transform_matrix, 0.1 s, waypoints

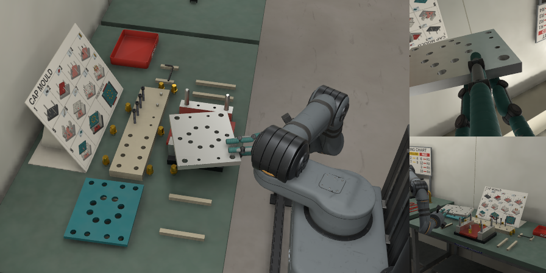R 329 -315 170, 95 31 3, -25 83 -49, 25. Base. Camera 276 813 1304, 8 -71 -70, -99 -15 4
matrix: 0.171 -0.255 0.952 0.329 -0.458 0.835 0.306 -0.315 -0.872 -0.488 0.027 0.170; gripper: 0.025
base: 0.000 0.000 0.000

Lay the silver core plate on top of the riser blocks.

matrix: 0.186 -0.184 0.965 0.336 -0.480 0.840 0.252 -0.339 -0.857 -0.510 0.068 0.175; gripper: 0.000
